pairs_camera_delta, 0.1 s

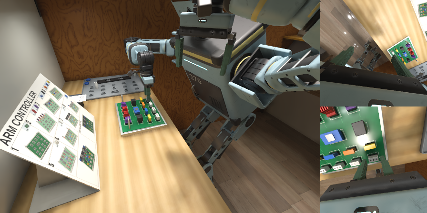R -73 -66 892, 0 84 54, -31 -52 80, 39. L 105 -108 413, 0 84 54, -85 -29 45, 110. Base. Camera 1293, 0 -84 -54

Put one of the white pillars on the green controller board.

R: position x=-18 y=-27 z=-6 rotation rx=+0.0 ry=+3.4 rz=+2.2 | L: position x=+0 y=+0 z=+0
